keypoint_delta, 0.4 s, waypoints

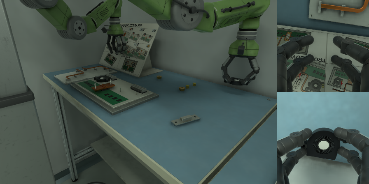R 375 222 642, 0 100 0, -83 0 55, 33, tips 18 -24 144, 18 25 145, -18 33 146, -18 -36 147. L -129 178 1040, 0 100 0, -74 0 67, 29, tips 18 23 146, 18 -22 147, -18 -23 146, -18 23 146. Base. Camera 283, 0 39 92, 100 1 0

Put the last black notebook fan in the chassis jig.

R341495497490500508516500493t500501500i500494499m500485497r500518496 L501497496499500501499500501t500500500i500500500m500500500r500500500 B500500500
